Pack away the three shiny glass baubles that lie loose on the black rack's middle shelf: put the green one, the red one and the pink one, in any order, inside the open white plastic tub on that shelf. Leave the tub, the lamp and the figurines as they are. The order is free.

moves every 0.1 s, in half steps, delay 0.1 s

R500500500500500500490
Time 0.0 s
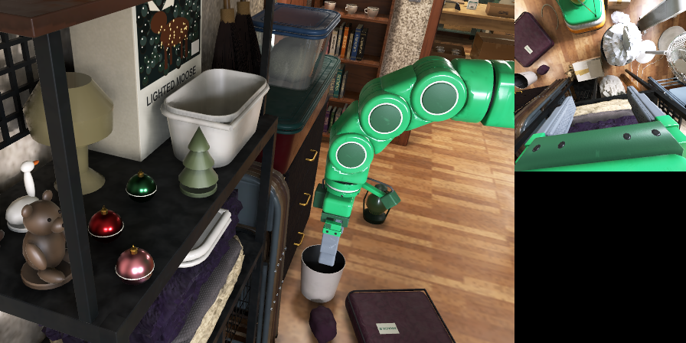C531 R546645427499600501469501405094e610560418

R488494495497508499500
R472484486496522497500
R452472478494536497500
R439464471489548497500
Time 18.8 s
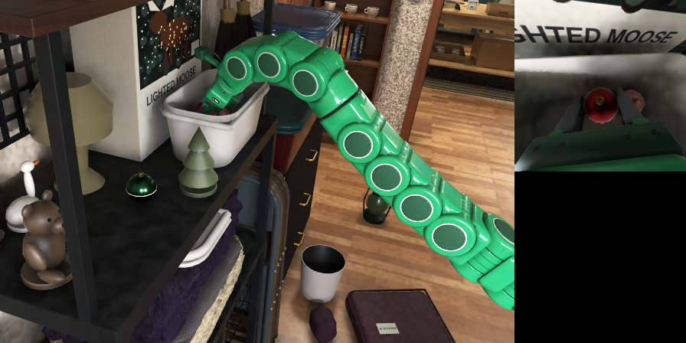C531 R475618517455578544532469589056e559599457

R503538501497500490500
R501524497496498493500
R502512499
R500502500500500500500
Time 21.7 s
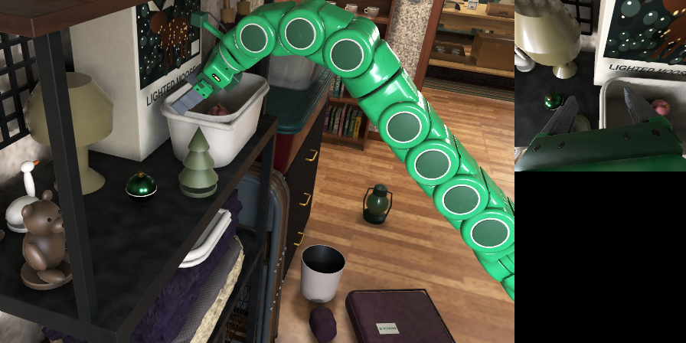C531 R469591473436571528514475596084e568579436

R461558414497482490500
R458566422497482490500
R463568431497482490500
R469560442498484492500
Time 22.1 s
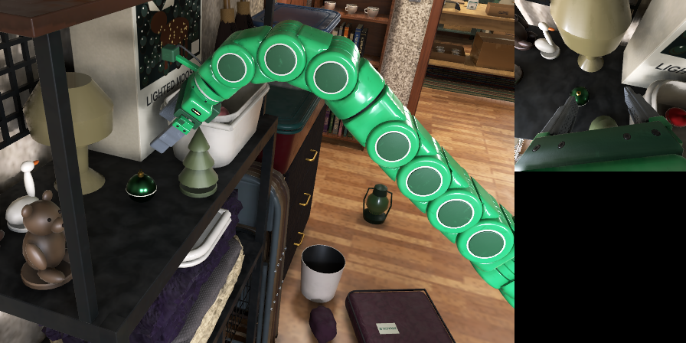C531 R460603454438576518499476597084e561586429

R475552454499488494500
R482540467500492496500
R491522482
R496508493
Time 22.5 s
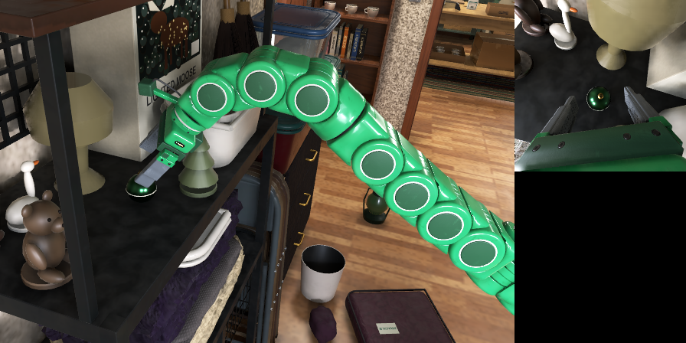C531 R454615444440579512489477597084e556591425

hold
hold
R494518506
R487540509
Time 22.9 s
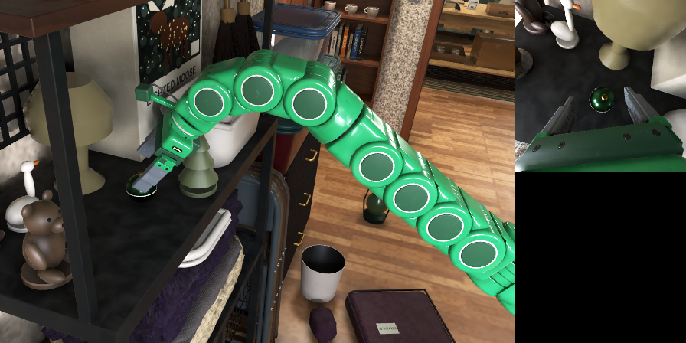C531 R453616443441580512489477597084e556592425

R484546509
R486542508
R488534507
R492524506
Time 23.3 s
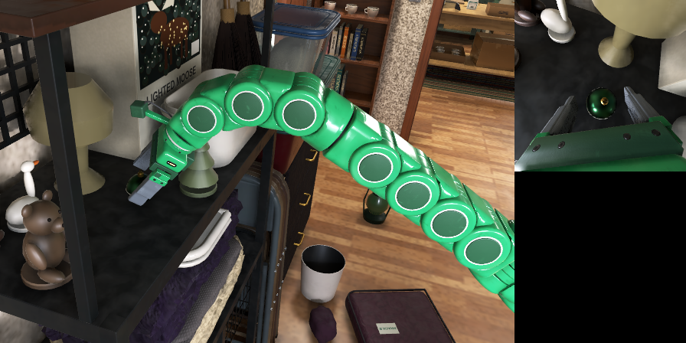C531 R450625445441580512489477597084e555593426

R497514504
hold
hold
hold
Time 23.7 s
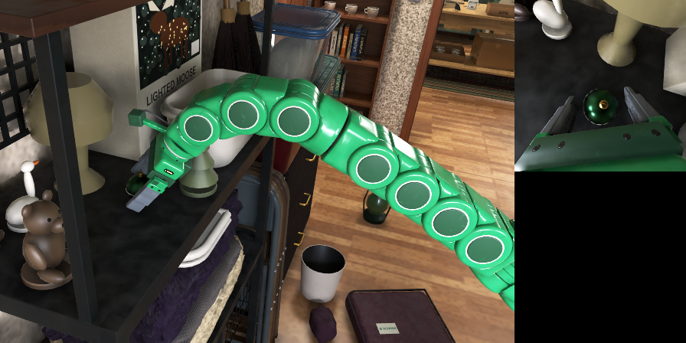C531 R449629446441580512489477597084e555593426

R500498500
hold
R500498500
R500498500
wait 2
R500500500500498500470
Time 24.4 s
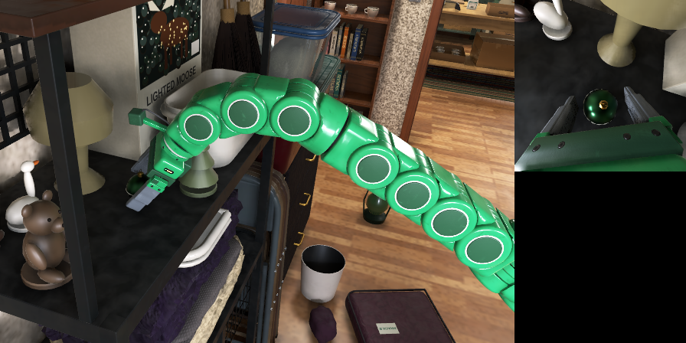C531 R449628446440579512489477597084e555593426

hold
R500498500500500500500
hold
R500500500
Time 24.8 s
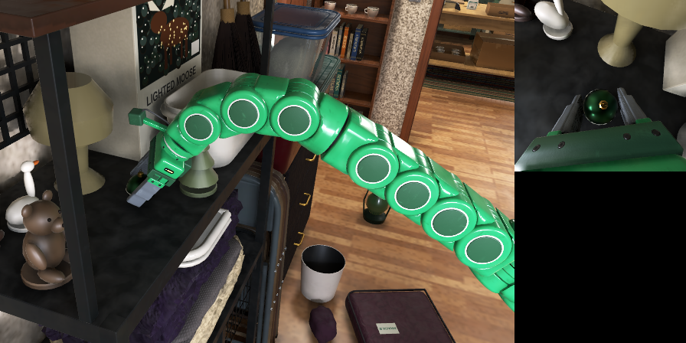C531 R449628446440579511488477597056e555594427

R500500500500500500497
R500500500
R500500500500500500496
R502496499500500500509
R509478495
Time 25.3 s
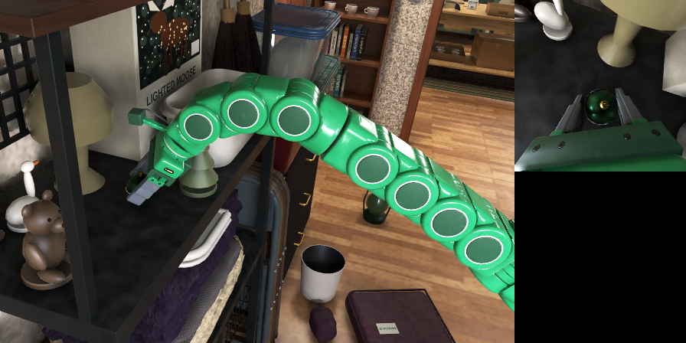C531 R449628446440579511488477597055e555594427

R516456491
R520444491e505490502
R520444494
R512466498498500501500
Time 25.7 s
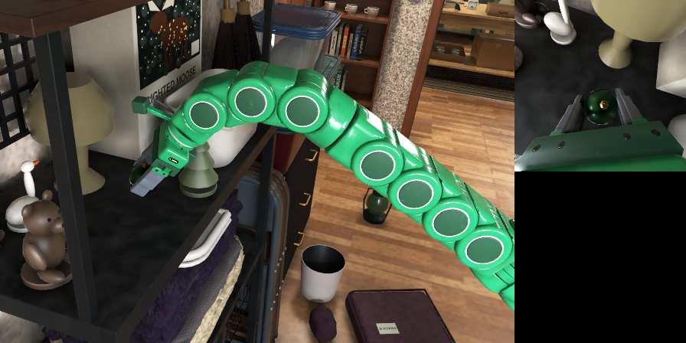C531 R452620444440579512488477597055e557591426

hold
R499498503
hold
R501494502
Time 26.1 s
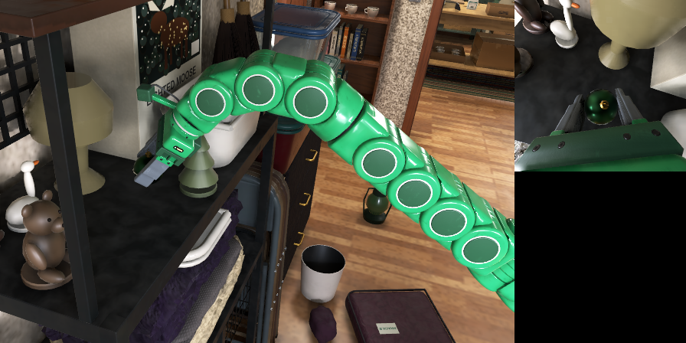C531 R453616444440579511488478597055e557591427

R511470503499502503500
R524442510498504505500
R533424528499508510500
R537420548498510513500
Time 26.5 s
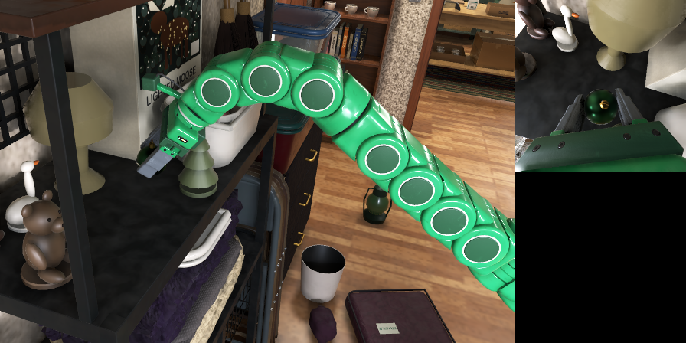C531 R456610445439578511490478597055e559588427

R533422566496512514500
R529434580497514511500
R527448592497516511500
R528460599499516510500
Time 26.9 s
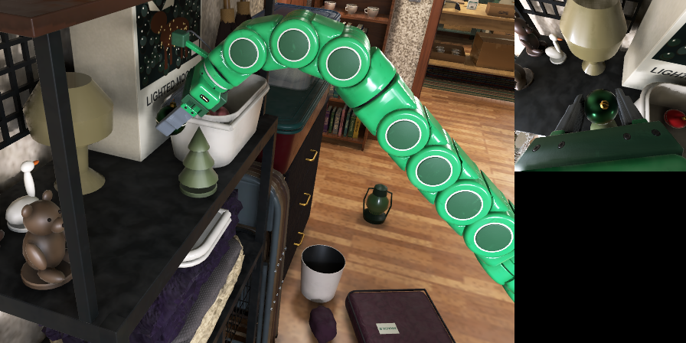C531 R464593459433572515501480598055e567580433

R528478599499516507500
R527492601497516504500
R523512599498514501500e507508551
R516534593498514496500e503514548
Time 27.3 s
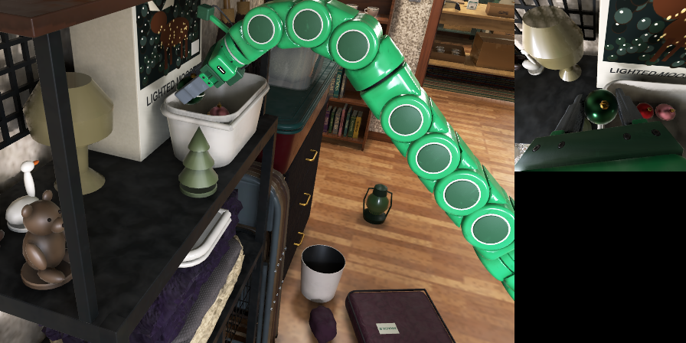C531 R471588480431569522514482597055e571579443

R506560579498514492500
R493584558498512488500
R488590533497508486500
R489586517497506486500
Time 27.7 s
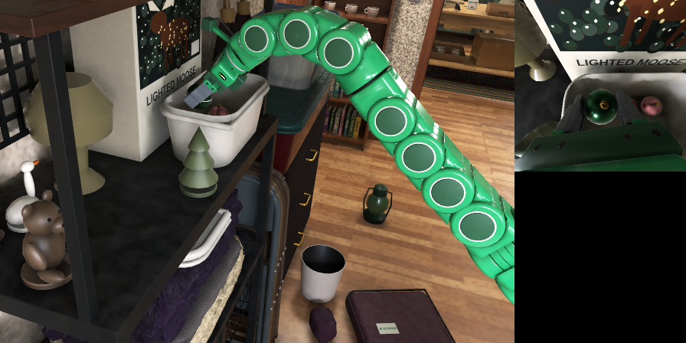C531 R472600497438573527522483596055e568585452

R489576506497504486500
R492564502498502488500
R496556500496500488500
R497550499496498488500
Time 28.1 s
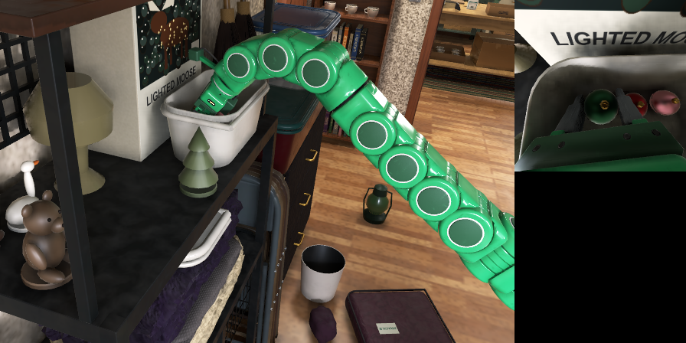C531 R470617500446580527523483596055e562592453

R499542498497498490500
R501528497498500492500
R500514500
hold
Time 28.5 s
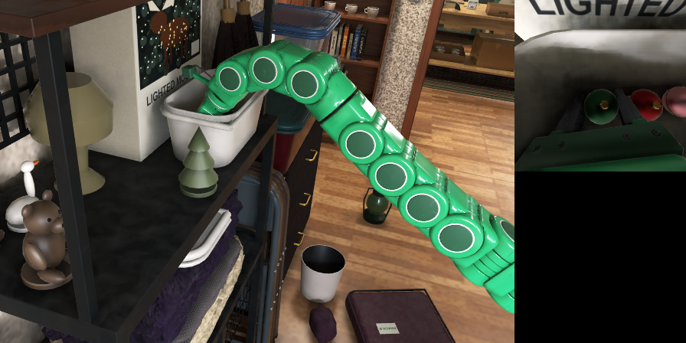C531 R469626500452584525521484596055e558599454

hold
R502502499
hold
hold
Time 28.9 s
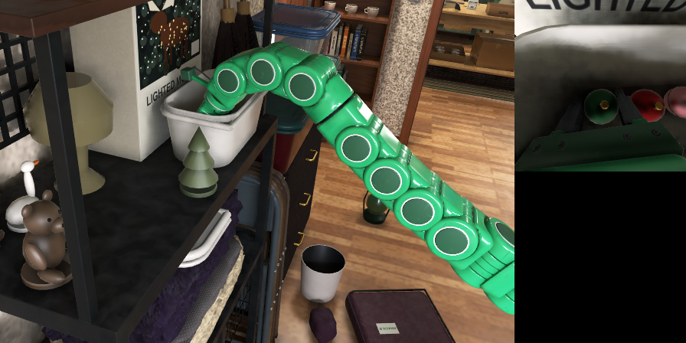C531 R469627500452584525521484596055e558599454

R500498500500500500514
R500498500500500500511
hold
hold
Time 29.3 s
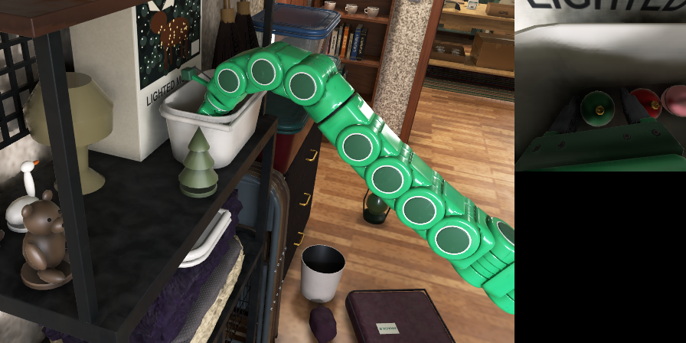C531 R469627500452584525521484596066e558599454

hold
hold
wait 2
R500500500
hold
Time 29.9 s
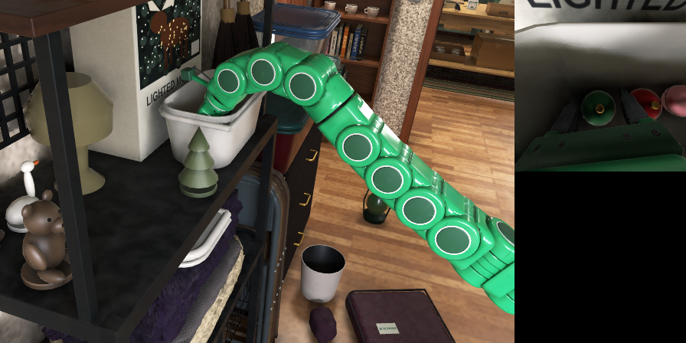C531 R469627500452584525521484596066e558599454

hold
R499480498501500506500
R501460497503500510500
R500446500504502512500
R502446504504502512500
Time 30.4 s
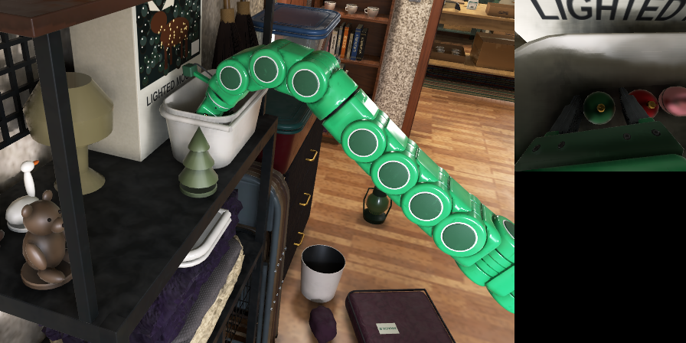C531 R469623499449582526522483596066e560596453

R506442508504500512500e522472504
R515434510504498512500e528468505
R525434505504498512500e537458489
R533436498505496509500e545450474
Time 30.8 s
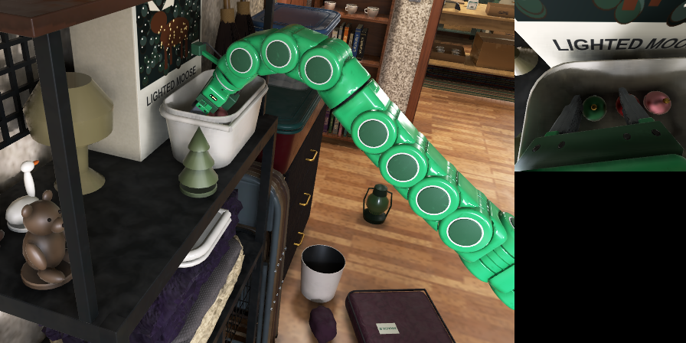C531 R471611501443577528523482596066e564590453

R538442491506496508500e549450469
R545450487506496506500e558450469
R548462483506496503500e562452471
R548464483506496503528e565456477
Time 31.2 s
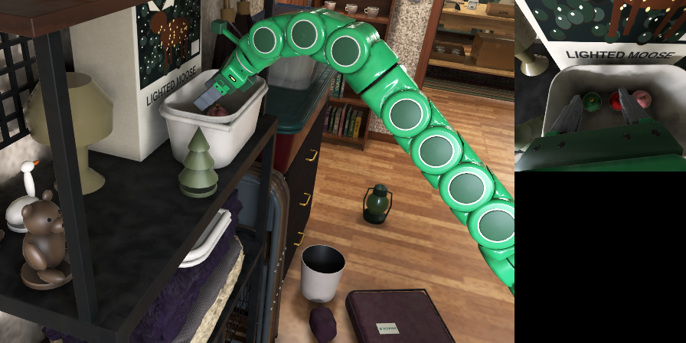C531 R479598499437572529522480596066e575580447

R547470482505498502500e565460486
R544478481504498503500e566460496
R545476483504496503500e571460505
R544482481504496500500
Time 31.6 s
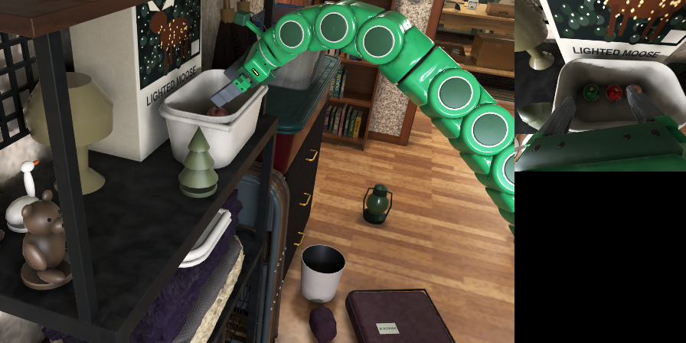C531 R489592495435569531520477595094e591570444

R549482481504496503500
R556486477504496503500
R557490476503496501500
R555490480503496501500
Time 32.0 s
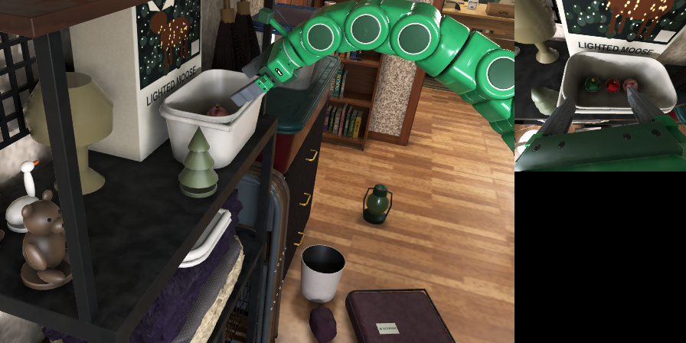C531 R500589490432567532518473595094e608562446

R547494482503496501500
R529494491
R508500498
hold
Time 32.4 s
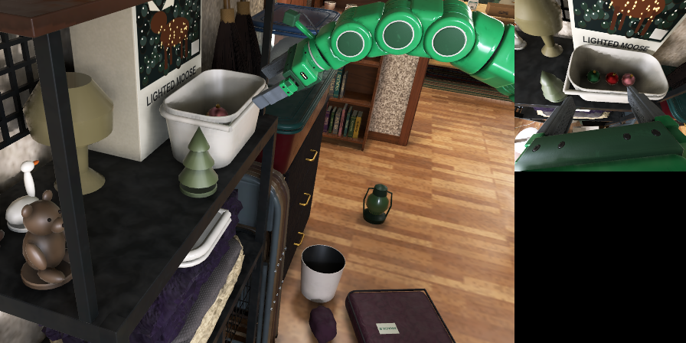C531 R509587486431565532516471594094e620558446

hold
hold
hold
hold
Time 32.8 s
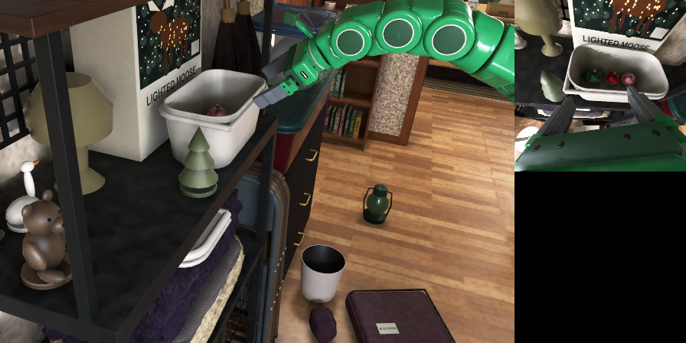C531 R509587486431565531516471594094e620558446

hold
hold
hold
hold
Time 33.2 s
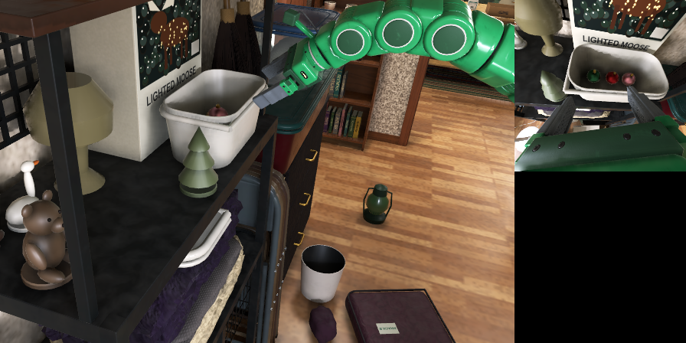C531 R509587486431565531516471595094e620558446

hold
hold
hold
hold
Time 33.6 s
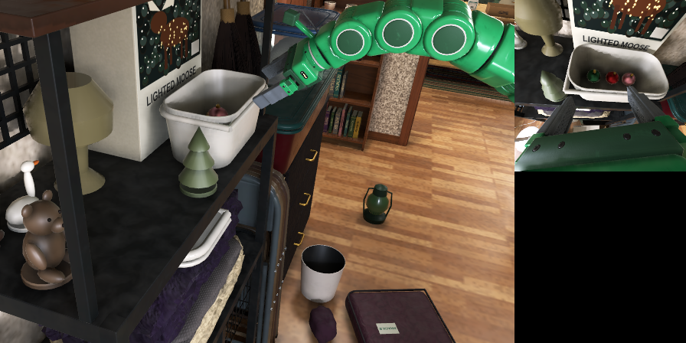C531 R509587486431565531516471595094e620558446

done
